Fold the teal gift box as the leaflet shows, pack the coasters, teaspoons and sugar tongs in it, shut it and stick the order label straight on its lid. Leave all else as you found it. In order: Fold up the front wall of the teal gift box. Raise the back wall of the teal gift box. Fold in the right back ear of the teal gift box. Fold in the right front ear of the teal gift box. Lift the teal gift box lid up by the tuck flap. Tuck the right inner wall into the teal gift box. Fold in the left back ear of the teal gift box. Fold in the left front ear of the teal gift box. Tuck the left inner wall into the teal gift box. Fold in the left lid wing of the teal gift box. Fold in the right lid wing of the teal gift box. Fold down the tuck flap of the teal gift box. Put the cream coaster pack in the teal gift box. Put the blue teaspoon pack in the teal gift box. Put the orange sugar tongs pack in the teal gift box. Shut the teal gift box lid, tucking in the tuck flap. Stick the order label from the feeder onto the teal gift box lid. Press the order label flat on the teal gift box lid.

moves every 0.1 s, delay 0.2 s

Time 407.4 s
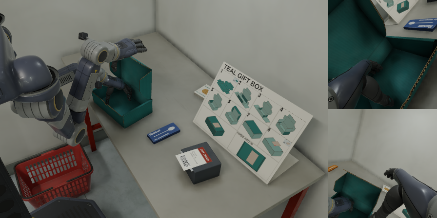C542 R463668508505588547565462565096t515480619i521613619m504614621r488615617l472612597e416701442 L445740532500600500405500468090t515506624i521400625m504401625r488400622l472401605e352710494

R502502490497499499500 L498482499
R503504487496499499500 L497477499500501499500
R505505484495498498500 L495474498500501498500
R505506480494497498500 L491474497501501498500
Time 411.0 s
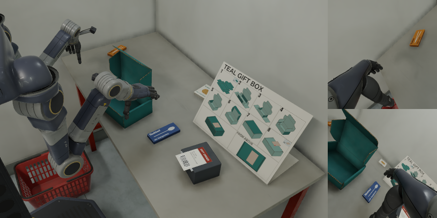C542 R475698472508599511562486577096t515480619i521613619m504614621r488615617l472612597e417710415 L387719598500600500548500412090t515506624i521400625m504401625r488400622l472401605e359703518

L496505532501481500500
L496505532501482500500
L497504529501484500500
L497504525500486500500
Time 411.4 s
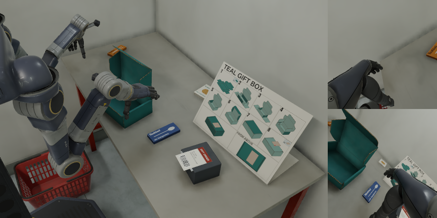C542 R475698472508599511562486577096t515480619i521613619m504614621r488615617l472612597e417710415 L385721613500600500571500430090t515506624i521400625m504401625r488400622l472401605e366695530

L498503517500489500500
L498501509501494500500
L499499503501498500500
hold
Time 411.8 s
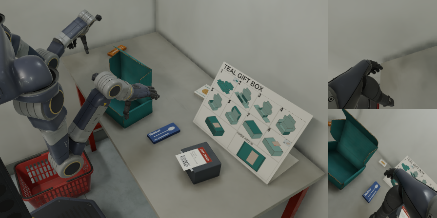C542 R475698472508599511562486577096t515480619i521613619m504614621r488615617l472612597e417710415 L384723621500600499582500442090t515506624i521400625m504401625r488400622l472401605e370688537

hold
hold
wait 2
R499499497
hold
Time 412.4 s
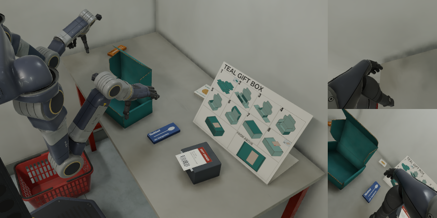C542 R475698472508599511562486577096t515480619i521613619m504614621r488615617l472612597e417710415 L384723622500600500582500443090t515506624i521400625m504401625r488400622l472401605e370688537

hold
hold
B501500500
B507499500
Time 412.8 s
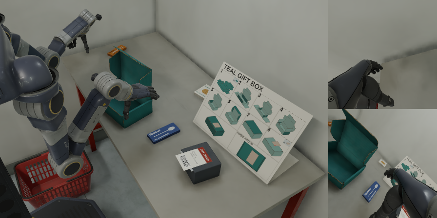C542 R475698471508599511562486577096t515480619i521613619m504614621r488615617l472612597e417710415 L384723622500600500582500443090t515506624i521400625m504401625r488400622l472401605e370688537

B517497500
B528495500
B538494500
B545493500
